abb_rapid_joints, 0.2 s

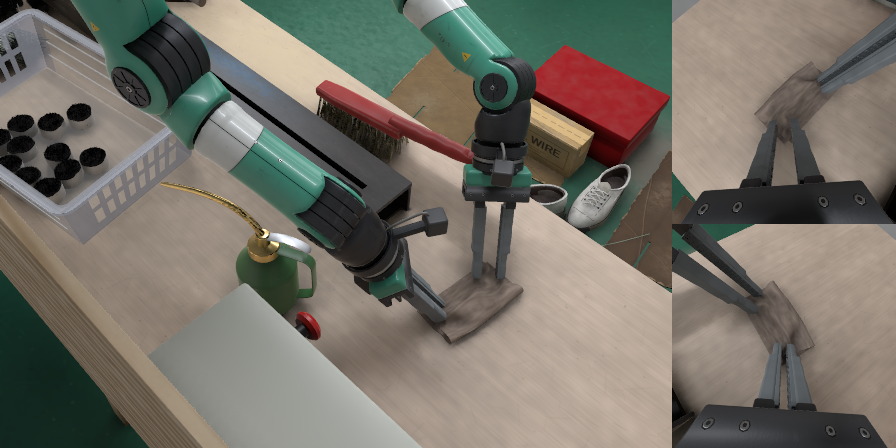R joints -14 21 50 -154 46 -49, 425 -15 17, 35 41 -84, 76 -65 0, 7. L joints -4 19 53 -151 50 -57, 433 82 17, 38 -40 -84, -73 -69 0, 19. Torso joints 356. Base. Camera 717 -462 852, -45 42 -79, 69 72 -1
T_ROB_R: MoveAbsJ [-13.9,20.6,50.1,-153.9,46.0,-49.5], vmax, fine, tool0;
T_ROB_R: g_MoveTo 6.5;
T_ROB_L: MoveAbsJ [-3.7,18.6,53.2,-151.0,49.9,-57.4], vmax, fine, tool0;
T_ROB_L: g_MoveTo 19.4;
Set_torso [355.9];
Set_base [0.0,0.0,0.0];

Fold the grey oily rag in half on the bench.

T_ROB_R: MoveAbsJ [-13.6,20.4,50.2,-153.7,46.0,-49.8], vmax, fine, tool0;
T_ROB_R: g_MoveTo 27.5;
T_ROB_L: MoveAbsJ [-3.6,18.5,53.5,-151.6,50.4,-57.0], vmax, fine, tool0;
T_ROB_L: g_MoveTo 28.4;
Set_base [0.0,-0.2,0.0];
